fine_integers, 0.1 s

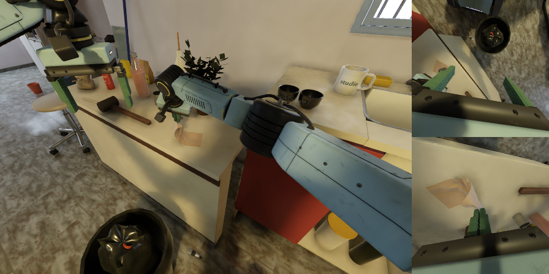R 671 -16 854, 45 -1 -89, 36 92 17, 2. L 492 152 1032, 0 0 -100, 0 100 0, 110. Camera 104 -17 1221, 75 -15 -64, -20 -98 0
67127,-1563,85404,5430,26223,1147,158,49205,15203,103236,-5,31405,10,11000

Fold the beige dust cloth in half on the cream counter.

66736,-2186,85371,5424,26303,1036,0,49207,15199,103235,-5,31405,12,11000
